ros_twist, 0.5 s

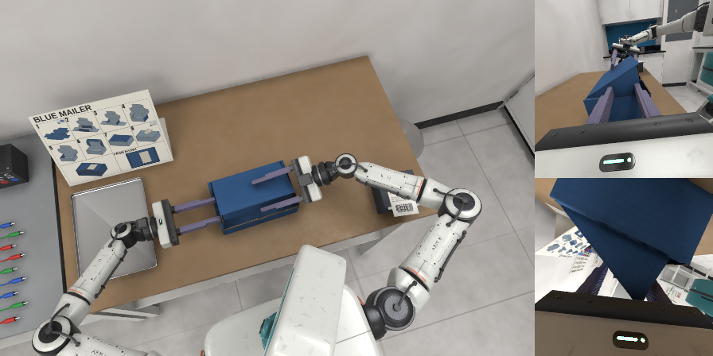R 446 -65 119, 8 94 -32, -96 -2 -29, 72. L 452 78 94, -1 -100 -6, -100 0 5, 50. Base. Camera 97 40 1181, 35 -12 -93, -31 -95 1

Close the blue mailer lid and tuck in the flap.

right_twist: {linear: {x: -0.010, y: 0.000, z: -0.001}, angular: {x: 0.00, y: 0.01, z: -0.01}}
right_gripper: {position: 0.071}
left_twist: {linear: {x: 0.000, y: 0.000, z: 0.000}, angular: {x: 0.00, y: 0.00, z: 0.00}}
left_gripper: {position: 0.050}
cmd_vel: {linear: {x: 0.000, y: 0.000}, angular: {z: 0.000}}
